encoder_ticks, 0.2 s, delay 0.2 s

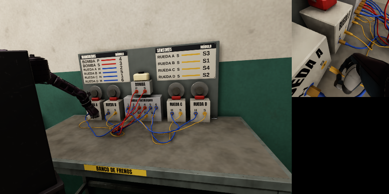R joints 90 9 129 91 -81 -29 53, 396 -510 45, 56 -10 -82, -75 -49 -45, 1, tips 15 28 90, 16 46 92, 5 38 52, -9 36 47, -18 35 42. Torso joints 784. Base. Camera -701 -34 423, 72 -66 -22, -68 -73 -7
3076,2146,3521,3089,1121,1717,2649,1,15,28,90,16,46,92,5,38,52,-9,36,47,-18,35,42,784,0,0,2048

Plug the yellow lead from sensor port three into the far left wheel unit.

3075,2149,3518,3083,1119,1715,2650,0,15,34,88,17,41,89,5,38,52,-9,36,47,-18,34,43,784,0,0,2048
